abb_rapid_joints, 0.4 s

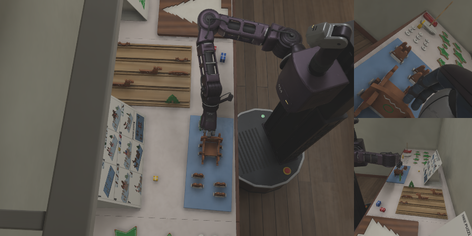R joints 94 39 -108 120 71 -37 21, 419 9 130, 1 4 -100, 37 93 4, 19, tips 13 24 105, 20 55 105, 5 55 105, -8 33 55, -18 32 49. Torso joints 656. Base. Camera 705 425 1485, -12 -35 -93, -95 30 0
MoveAbsJ [93.9,39.2,-108.3,120.3,71.4,-36.9,21.0], vmax, fine, tool0;
g_MoveTo 18.9;
Set_thumb [13.0,23.7,104.5];
Set_index [20.0,55.1,105.4];
Set_middle [5.0,55.3,105.3];
Set_ring [-8.3,33.5,55.5];
Set_little [-17.9,32.2,49.2];
Set_torso [656.1];
Set_base [0.0,0.0,0.0];

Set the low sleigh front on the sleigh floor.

MoveAbsJ [95.1,55.7,-111.1,119.0,90.6,-35.7,-9.2], vmax, fine, tool0;
g_MoveTo 19.1;
Set_thumb [13.1,23.5,104.6];
Set_index [20.1,54.3,105.5];
Set_middle [4.9,55.6,105.3];
Set_ring [-8.4,33.6,55.2];
Set_little [-17.7,32.3,49.0];
Set_base [0.1,0.0,0.0];
